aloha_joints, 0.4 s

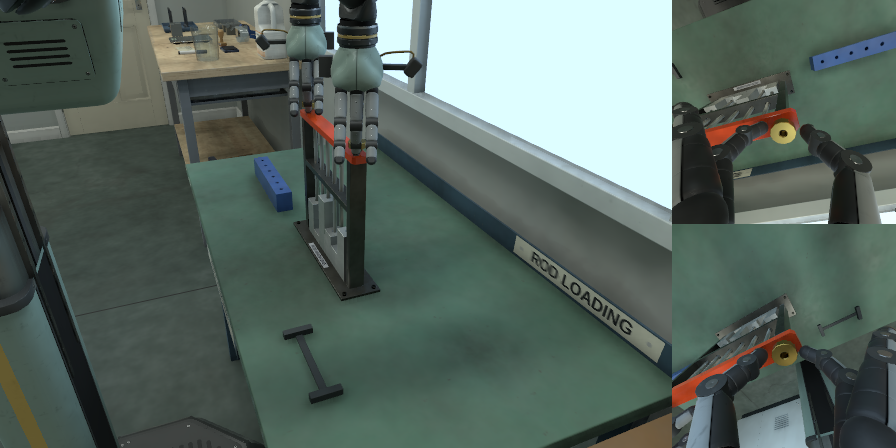R joints 125 11 -129 116 -48 19 -57, 449 -54 297, 0 0 -100, -39 -92 0, 36, tips 0 -28 145, 23 99 133, 0 26 146, -23 99 133. L joints 114 41 -117 122 -71 9 59, 447 195 296, 0 0 -100, 34 94 0, 36, tips 0 28 145, 23 -97 134, 0 -26 147, -23 -102 129. Torso joints 853. Base. Camera 158 -751 570, 30 82 -49, 94 -35 -1
[1.994, 0.721, -2.042, 2.136, -1.247, 0.165, 1.026, 0.29, 0.000, 0.028, 0.145, 0.023, -0.097, 0.134, 0.000, -0.026, 0.147, -0.023, -0.102, 0.129, 2.188, 0.195, -2.253, 2.018, -0.844, 0.329, -1.002, 0.29, 0.000, -0.028, 0.145, 0.023, 0.099, 0.133, 0.000, 0.026, 0.146, -0.023, 0.099, 0.133, 0.853, 0.000, 0.000, 0.000]

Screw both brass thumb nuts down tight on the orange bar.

[1.970, 0.729, -2.013, 2.130, -1.271, 0.156, 1.961, 0.29, 0.000, 0.027, 0.145, 0.023, -0.102, 0.129, 0.000, -0.026, 0.147, -0.023, -0.103, 0.129, 2.190, 0.193, -2.260, 2.015, -0.838, 0.330, -1.947, 0.29, 0.000, -0.028, 0.144, 0.023, 0.103, 0.129, 0.000, 0.026, 0.146, -0.023, 0.102, 0.129, 0.854, 0.000, 0.000, 0.000]
